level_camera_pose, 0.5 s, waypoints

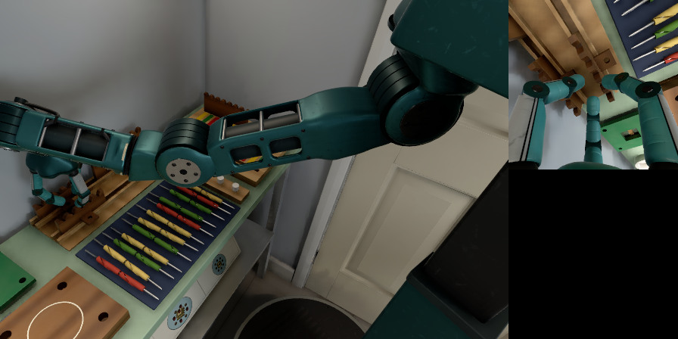R -332 569 497, 0 100 0, -1 0 -100, 26, tips 0 -22 153, 19 11 152, -18 11 152. Base. Camera 653, 7 67 74, 99 -10 0
R417642374500600500499500400026t500500500i500500500m500500500 B500500500

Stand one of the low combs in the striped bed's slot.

R418652376499600500499500400026t500500499
